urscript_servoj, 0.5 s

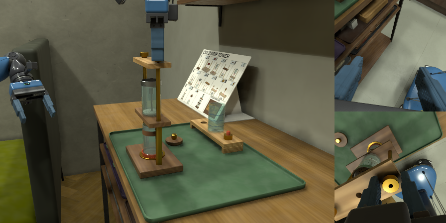R joints -13 71 36 0 -107 33, 733 -65 314, 0 0 -100, -34 -94 0, 33. L joints 30 -4 113 50 -107 100, 426 227 111, 30 -68 -67, -92 -40 0, 80. Torso joints 756. Base. Camera 519 -718 378, 33 90 -29, 94 -34 0
servoj([-0.2277, 1.2445, 0.6262, -0.0009, -1.8691, 0.5703]) # right
rq_move(166) # right
servoj([0.5262, -0.0745, 1.9675, 0.8789, -1.8663, 1.7418]) # left
rq_move(38) # left
set_torso([0.756])
set_base([0.000, 0.000, 0.0000])

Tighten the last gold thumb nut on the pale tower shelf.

servoj([-0.2272, 1.2459, 0.6236, 0.0019, -1.8686, -0.5236]) # right
set_base([0.000, 0.000, -0.0001])
